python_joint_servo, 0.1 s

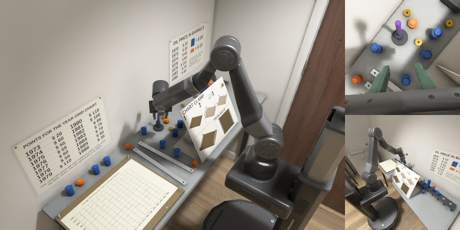R joints -21 39 90 -25 47 84, 596 70 157, 23 -24 -94, -72 -69 1, 50. Torso joints 455. Base. Camera -81 882 1011, 46 -63 -62, -80 -60 1
arm.servo_j([-0.367, 0.672, 1.571, -0.436, 0.815, 1.458])
arm.gripper.move(0.050)
torso.move(0.455)
base.move(0.000, 0.000, 0.000)

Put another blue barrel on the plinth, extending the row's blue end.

arm.servo_j([-0.477, 0.700, 1.609, -0.493, 0.840, 1.763])
